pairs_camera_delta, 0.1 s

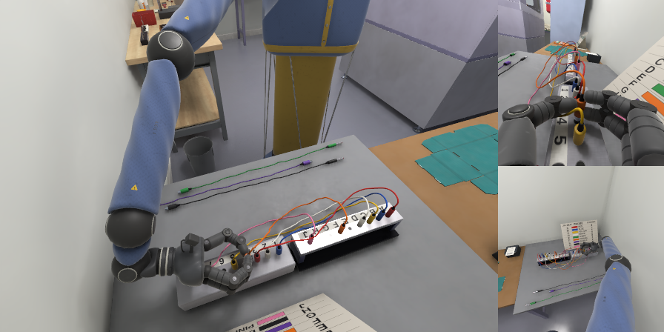R 1 225 550, 97 6 25, 17 62 -77, 8, tips 0 -17 158, 15 13 159, -15 13 161. Base. Camera 652, -5 -68 -73

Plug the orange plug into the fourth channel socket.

position x=+0 y=+4 z=+3 rotation rx=+0.0 ry=+0.0 rz=+0.0 grip=-8 thumb thumb_x=+0 thumb_y=+6 thumb_z=-3 index index_x=+0 index_y=-3 index_z=-1 middle middle_x=+0 middle_y=-6 middle_z=-2 | base forward=+0 left=+0 turn_left=+0.0
